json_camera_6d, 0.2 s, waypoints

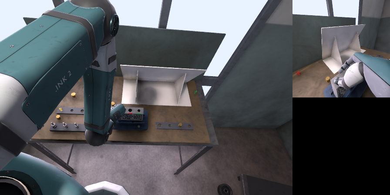R -162 50 754, -43 -9 90, 85 -37 37, 8, tips 15 31 124, 16 65 125, 7 44 63. Base. Camera 1638, 9 -59 -80
{"arm": {"position": [-0.162, 0.050, 0.754], "rotation": [-0.298, -0.925, -0.237, 0.853, -0.369, 0.369], "gripper": 0.008, "thumb": [0.015, 0.031, 0.124], "index": [0.016, 0.065, 0.125], "middle": [0.007, 0.044, 0.063]}, "base": [0.000, 0.000, 0.000]}

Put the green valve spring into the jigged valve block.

{"arm": {"position": [-0.147, 0.029, 0.730], "rotation": [-0.282, -0.931, -0.230, 0.866, -0.350, 0.356], "gripper": 0.013, "thumb": [0.015, 0.027, 0.124], "index": [0.015, 0.067, 0.125], "middle": [0.007, 0.043, 0.070]}, "base": [0.000, 0.000, 0.000]}
